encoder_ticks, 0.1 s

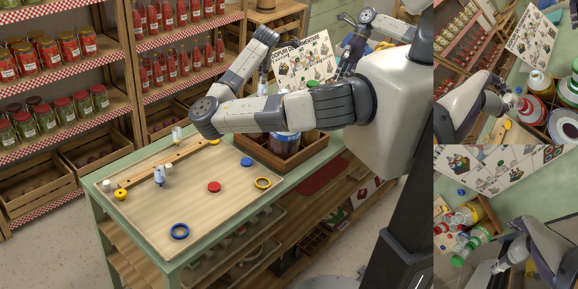R joints 72 41 -66 61 -73 98 -115, 576 -223 269, -58 75 -33, 37 -13 -92, 96, tips 15 -12 123, 21 106 124, 4 106 125, -13 107 122, -28 104 102. L joints 59 39 -50 112 50 -83 37, 568 125 300, 3 -5 -100, -94 34 -5, 17, tips 15 -29 125, 24 -61 126, 6 -61 125, -11 -43 56, -22 -42 51. Torso joints 766. Base. Camera -549 753 963, 74 -30 -61, -37 -93 0
2869,2519,1299,2745,1219,3163,740,96,15,-12,123,21,106,124,4,106,125,-13,107,122,-28,104,102,2716,2495,1483,3326,2618,1103,2474,17,15,-29,125,24,-61,126,6,-61,125,-11,-43,56,-22,-42,51,766,0,0,2048

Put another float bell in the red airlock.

2869,2519,1299,2744,1219,3164,740,96,15,-12,123,21,106,124,4,106,125,-13,107,122,-28,104,102,2711,2497,1481,3326,2614,1109,2474,2,17,-42,121,22,-51,123,6,-56,123,-11,-43,56,-21,-41,51,766,0,0,2048
